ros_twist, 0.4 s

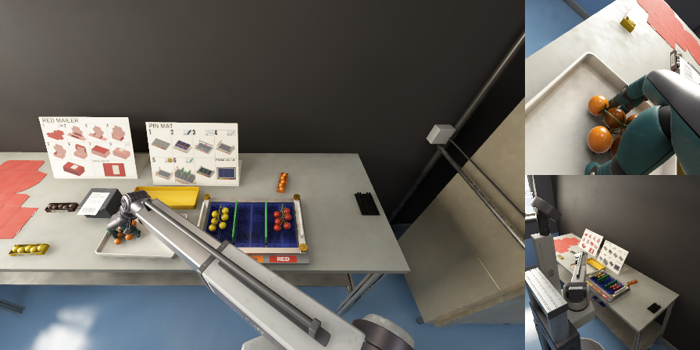R 474 728 21, 0 0 -100, -2 100 0, 69, tips 15 6 122, 24 89 123, 6 90 123, -9 31 78, -18 32 70. Base. Head 1 46. Camera 34 175 832, 70 2 -72, 3 -100 0

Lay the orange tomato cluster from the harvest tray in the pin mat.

twist: {linear: {x: 0.000, y: 0.008, z: 0.001}, angular: {x: 0.00, y: 0.00, z: 0.00}}
gripper: {position: 0.069}
thumb: {thumb_x: 0.000, thumb_y: 0.000, thumb_z: 0.000}
index: {index_x: 0.000, index_y: 0.000, index_z: 0.000}
middle: {middle_x: 0.000, middle_y: 0.000, middle_z: 0.000}
ring: {ring_x: 0.000, ring_y: 0.000, ring_z: 0.000}
little: {little_x: 0.000, little_y: 0.000, little_z: 0.000}
cmd_vel: {linear: {x: 0.000, y: 0.000}, angular: {z: 0.000}}
head: {pan: 0.00, tilt: 0.00}
